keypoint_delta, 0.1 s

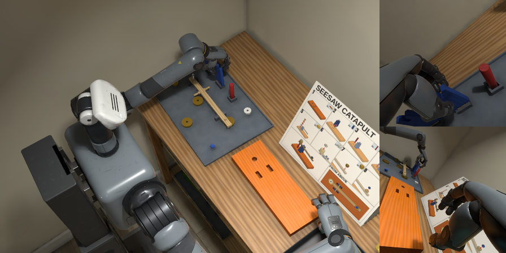R 258 1410 580, -6 87 50, -10 -50 86, 49, tips 17 14 124, 27 80 125, 6 80 124, -16 81 121. L -36 1455 1230, 0 100 0, -86 0 -51, 27, tips 17 -25 123, 25 -68 125, 6 -69 125, -13 -40 67. Camera 1562, -9 83 55, 99 11 0

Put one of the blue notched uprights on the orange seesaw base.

R500500500500502496500498504t500500500i500500500m500500500r500500500 L500502500496500498504500503t500501500i500500500m500500500r500500500
